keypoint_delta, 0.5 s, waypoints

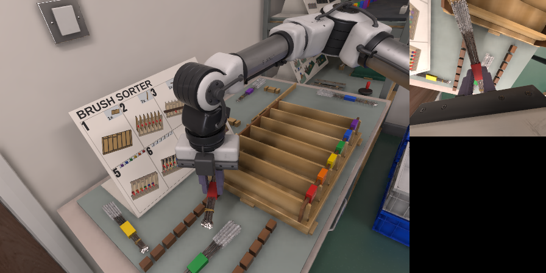R -21 369 338, 0 100 0, 98 0 -18, 20. Base. Camera 1308, -6 58 81, 99 10 0

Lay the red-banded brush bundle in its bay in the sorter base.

R559499531520500486479500515 B500500500
